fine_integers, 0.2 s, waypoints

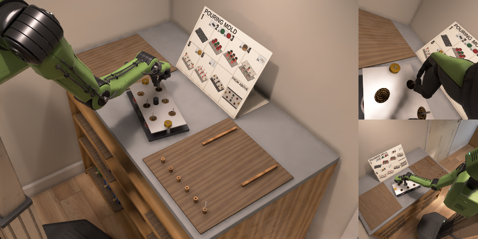R 633 -80 78, 10 -1 -99, 98 19 10, 0, tips 17 36 106, 19 51 108, 6 43 70, -10 41 62. Base. Camera -383 -888 1120, 59 41 -69, 58 -81 1
63309,-8006,7825,19436,23560,876,0,1711,3613,10622,1911,5106,10837,613,4316,7041,-988,4069,6212,0,0,0

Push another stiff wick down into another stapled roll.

63331,-8023,6611,19420,23574,911,0,1735,3811,10547,1928,4911,10735,602,4315,7029,-991,4071,6248,0,0,0
